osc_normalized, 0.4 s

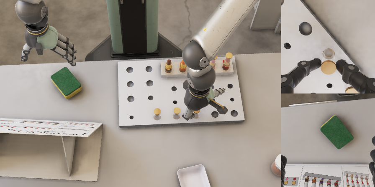R 451 -251 1076, 0 0 -100, 0 100 0, 126, tips 0 -75 145, 23 74 147, 0 74 147, -23 74 147. L 590 197 956, -4 3 -100, 72 -69 -5, 21, tips 0 21 145, 23 -102 129, 0 -18 147, -23 -100 131. Base. Camera 1197 31 2255, -46 0 -89, 3 100 -2

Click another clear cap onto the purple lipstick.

[-0.002, 0.000, 0.001, 0.000, 0.000, 0.000, -1.00, 0.000, 0.000, 0.000, 0.000, 0.000, 0.000, 0.000, 0.000, 0.000, 0.000, 0.000, 0.000, 0.000, 0.000, 0.039, 0.000, 0.000, 0.000, 0.94, 0.000, -0.041, -0.007, 0.000, 0.011, 0.012, 0.000, 0.050, -0.016, 0.000, 0.017, 0.015, 0.000, 0.000, 0.000]
